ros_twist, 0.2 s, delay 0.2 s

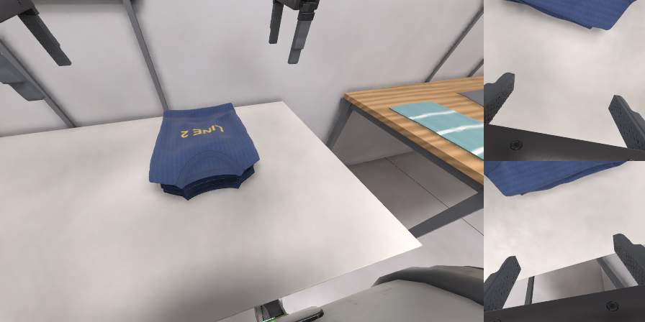R 532 -222 322, 14 0 -99, 99 1 14, 108. L 488 228 313, 14 0 -99, -99 -1 -14, 110. Base. Head -14 46. Camera 118 -20 404, 68 -17 -72, -25 -97 0

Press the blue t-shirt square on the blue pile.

finished: true
